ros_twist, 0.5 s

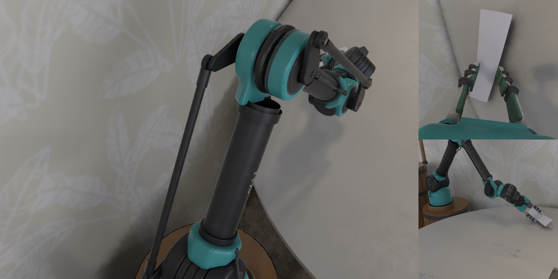R 940 41 780, 46 54 -71, -46 -54 -71, 41. Camera 45 -322 1810, 41 41 -81, 53 -83 -16

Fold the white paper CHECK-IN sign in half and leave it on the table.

twist: {linear: {x: -0.022, y: -0.025, z: 0.007}, angular: {x: 0.00, y: 0.00, z: 0.00}}
gripper: {position: 0.041}
